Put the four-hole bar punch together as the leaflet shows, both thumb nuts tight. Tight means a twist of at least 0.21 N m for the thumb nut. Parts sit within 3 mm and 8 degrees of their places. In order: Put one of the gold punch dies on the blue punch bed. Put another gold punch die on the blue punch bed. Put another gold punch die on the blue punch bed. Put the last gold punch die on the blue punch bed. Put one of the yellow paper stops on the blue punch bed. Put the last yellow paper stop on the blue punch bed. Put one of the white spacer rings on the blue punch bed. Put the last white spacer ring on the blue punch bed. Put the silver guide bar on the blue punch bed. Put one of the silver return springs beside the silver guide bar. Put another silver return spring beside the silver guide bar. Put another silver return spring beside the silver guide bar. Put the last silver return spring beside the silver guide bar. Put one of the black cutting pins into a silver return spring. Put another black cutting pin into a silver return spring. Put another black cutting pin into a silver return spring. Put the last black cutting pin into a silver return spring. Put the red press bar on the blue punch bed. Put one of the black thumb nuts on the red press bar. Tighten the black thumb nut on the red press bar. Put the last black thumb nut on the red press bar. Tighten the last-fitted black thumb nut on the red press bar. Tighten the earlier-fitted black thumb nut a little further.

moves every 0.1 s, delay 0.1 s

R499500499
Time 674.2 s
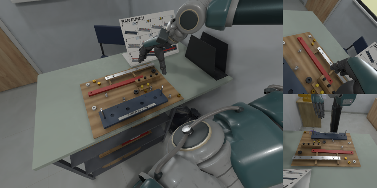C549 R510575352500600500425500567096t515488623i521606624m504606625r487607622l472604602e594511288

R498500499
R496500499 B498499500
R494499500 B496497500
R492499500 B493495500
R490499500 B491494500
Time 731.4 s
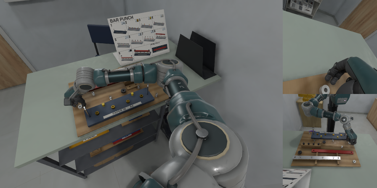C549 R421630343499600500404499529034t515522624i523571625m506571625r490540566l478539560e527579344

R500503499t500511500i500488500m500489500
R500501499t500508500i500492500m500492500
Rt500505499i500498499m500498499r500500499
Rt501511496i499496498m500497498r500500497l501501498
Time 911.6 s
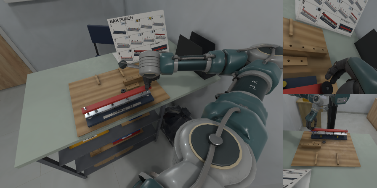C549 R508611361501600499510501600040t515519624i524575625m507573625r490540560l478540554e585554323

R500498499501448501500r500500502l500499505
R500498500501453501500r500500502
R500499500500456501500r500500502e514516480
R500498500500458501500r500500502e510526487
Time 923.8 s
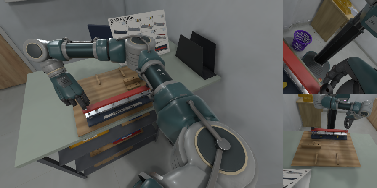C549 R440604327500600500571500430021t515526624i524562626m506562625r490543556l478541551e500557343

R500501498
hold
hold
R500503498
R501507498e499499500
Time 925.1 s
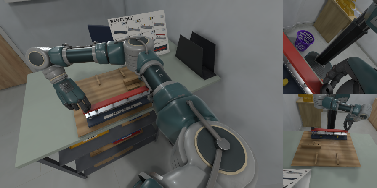C549 R440608326500600500573500431020t515526624i524562626m506562625r490543556l478541551e499556343

R500501498t503518495i498490496
R500502499
R500501499501503500500
R501501499501523500500
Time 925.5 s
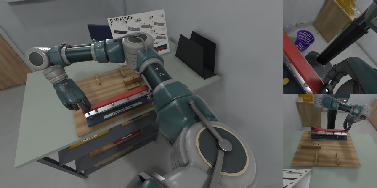C549 R440609326500600500573500431021t515526624i524562625m506562626r490543556l478541551e498555343

R501501499500544500500
R501501499500555500500e542503510
R501501499500558500500
R502501499500559500500e552500507
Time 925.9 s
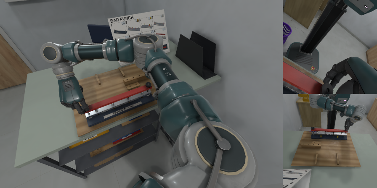C549 R440609326500600500530500405021t514526624i524562625m506562626r490543556l478541551e509557346

R502501500500558500500
R502501500500558500500e552495501
R502501499500557501500t505516496m500492497
R503501499500552501500
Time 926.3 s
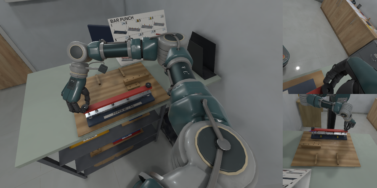C549 R439609326501600501449501414020t513527624i524563625m506563626r490543556l478541551e529555348

R503501499500547501500
R503501498500543500500e522491496
R503501498500541500500
R503501498500540499500e505489498
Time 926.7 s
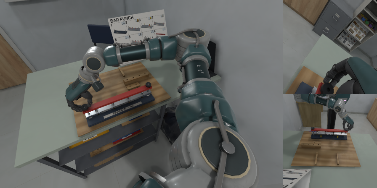C549 R439609327500600500406500466020t514528624i525564625m505564626r490543556l478541551e542552346

R503502497500540499500t505514496i497488497m500490496
R503502497500541499500
R502501497500542500500
R502502497501546499500i498485496
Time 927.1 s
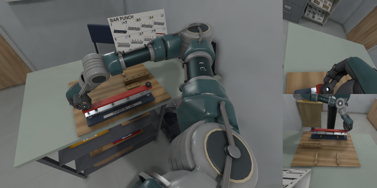C549 R440608326500600500403500523021t515529624i524565626m505564626r490543556l478541551e542548346

R502502496501553499500e456497505
R501502496500557499500e443496502
R501501496500558499500e438499498
R501501496500558499500e439500494
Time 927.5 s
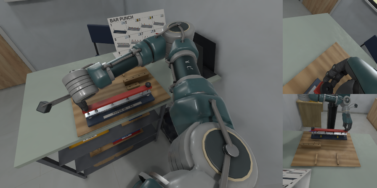C549 R439609326499600499443500582020t516529624i525564626m505564626r490543556l478541551e526548347

R501502496500558498500t501512497i496487496e441487489
R501501496501543498500t500506498i498494498m500496498e457480489
R501501496501521498500t499500500i501500500m500501500e479483493
R502501497500502499500t500499500i501501500m500501500e496487497
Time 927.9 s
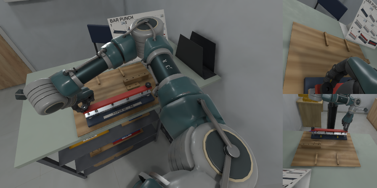C549 R440609326499600500515500599021t516528624i525565626m505563626r490543556l478541551e504544344

R502501497500491499500t500498500i500501500m500501500e505490500
R501500498500476499500t500498500i499501500m500502500
R500500498499459499500t500496500i499502500m500503500
R501500499499448500500t500492500i499509498m500510499r500498503l500498502
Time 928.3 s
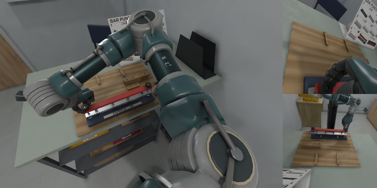C549 R440610326500600500503500600025t516527624i526568627m505566626r490543556l478541551e506540344

R501500499500445501500t499493501i498508499m501510499r500498506l500498505
R501499499500445501500t499496500i499505499m501506499r500499504l501498505e560506503
R500499499500445500500t499499500i499500500m501501500r500500503l500500502
R500499499500449501500i500498500m500498500r500500502l500500502
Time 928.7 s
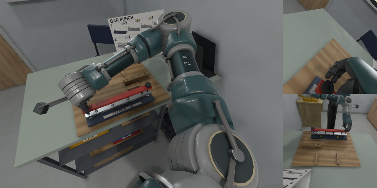C549 R440610326501600500433501574042t515519624i524576625m506576625r490541561l478539555e527541347

R500499499500456501500m500498500l500500502e532502496
R500499500499460501500i500499500r500500502
R500499500499462500500r500500502l501500502
R500499500499464501500r500500502
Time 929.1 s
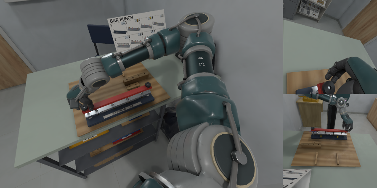C549 R440610326501600500401501516040t515519624i524574625m506574625r490541563l478539557e541542345

R500499499500465501500r500500502l501500502e498500500
R499500500500464500500l500500501
R499499499500462500500r500499501
R500500498499460500500
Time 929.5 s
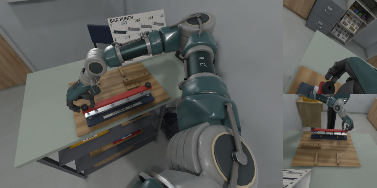C549 R440610326501600501406501465040t515519624i524574625m506574625r490541565l479539559e540542345

R500500498500456500500e475511504
R500500499500450500500
R499499499500445500500e456507502
R499499498499443500500
